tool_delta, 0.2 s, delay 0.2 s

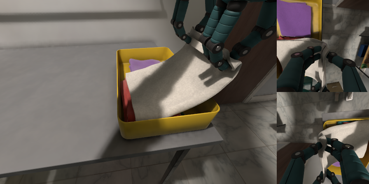R 159 95 197, 16 98 11, -98 17 -12, 1, tips 0 -9 144, 12 10 146, -12 9 146. L 142 96 336, 17 98 5, 98 -17 12, 4, tips 0 10 143, 12 -11 145, -12 -11 146. Base. Head -8 42. Camera 1040, 0 67 74, 100 0 0

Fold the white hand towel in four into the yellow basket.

R500498498500500500499t500511495i500491496m500491496 L500502499500500500496t500491496i500508497m500508497 B500500500 E500500
